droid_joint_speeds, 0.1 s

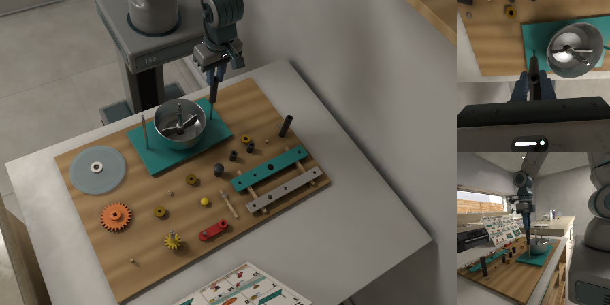R joints -8 7 -4 133 1 40 0, 394 24 213, 0 0 -100, 6 -100 0, 19. Torso joints 579. Base. Camera 927 -333 954, -38 33 -87, 50 86 11

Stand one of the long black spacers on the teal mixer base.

[0.02, 0.24, 0.01, 0.11, 0.03, -0.36, -0.04, 1.00, 0.000, 0.000, 0.000, 0.00]
